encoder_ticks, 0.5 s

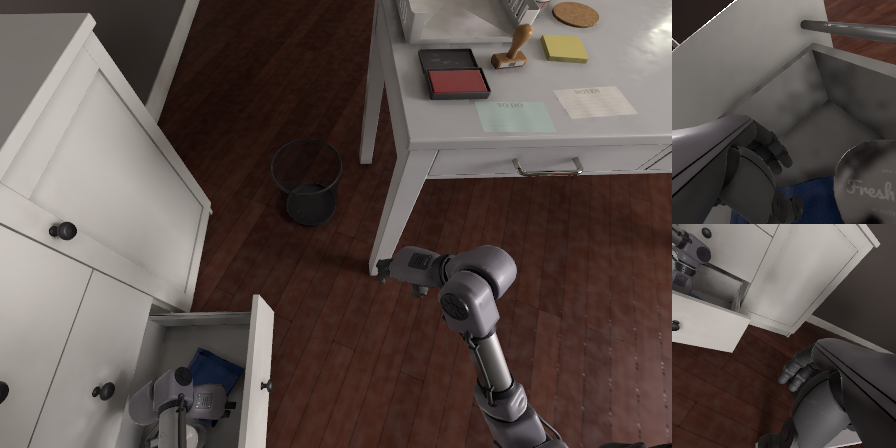R joints -11 10 139 30 -94 -24, 355 -223 487, 0 0 -100, 76 64 0, 60, tips 15 9 125, 24 84 125, 5 84 125, -11 40 66, -27 37 60. L joints 0 11 68 36 -84 -122, 279 316 160, 2 17 -99, 38 91 16, 34, tips 15 -22 124, 23 -72 125, 5 -72 125, -11 -40 66, -27 -38 60. Torso joints 50. Base. Head -20 62. Camera 220 -22 1144, 44 -16 -88, -34 -94 0
1920,2158,3633,2390,974,1773,60,15,9,125,24,84,125,5,84,125,-11,40,66,-27,37,60,2045,2174,2820,2452,1091,662,34,15,-22,124,23,-72,125,5,-72,125,-11,-40,66,-27,-38,60,50,0,0,2048,1820,2753

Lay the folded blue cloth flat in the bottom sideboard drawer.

1920,2156,3633,2388,973,1772,60,16,9,125,24,85,125,5,85,124,-11,40,67,-27,37,60,2002,2176,2918,2483,1190,892,35,15,-22,124,22,-71,125,5,-73,125,-12,-41,65,-27,-38,60,50,0,0,2048,1820,2753
